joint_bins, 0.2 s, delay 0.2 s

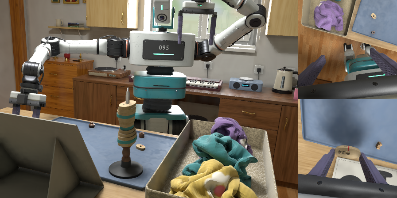R joints 90 84 -103 88 -97 61 24, 470 -570 83, 29 -9 -95, 30 96 0, 71. L joints 128 31 -71 104 -44 115 -91, 280 120 455, 0 0 -100, 0 -100 0, 128. Torso joints 395. Base. Camera 1514 -179 514, -96 8 -25, 7 100 4

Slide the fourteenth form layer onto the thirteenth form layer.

134 123 137 137 133 142 114 123 128 128 128 128 128 128 128 255 128 128 128 128
